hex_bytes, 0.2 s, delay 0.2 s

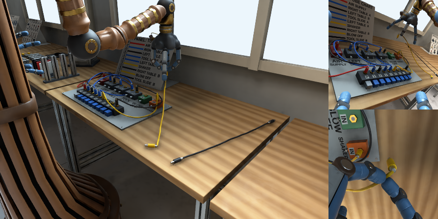R 8 327 1103, 1 100 0, 100 -1 -7, 0, tips 0 -8 165, 121 0 175, 0 10 165, -121 0 175. L -664 261 1172, 98 -2 19, 5 -95 -32, 195, tips 0 110 179, 110 0 179, 0 -109 179, -109 0 179. Camera 505, 0 44 90, 100 0 0

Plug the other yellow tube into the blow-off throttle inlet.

7E870D84780E80776AFFF800800800800800800800800800800800800800800800800800800000800800800800800800800800800800800800
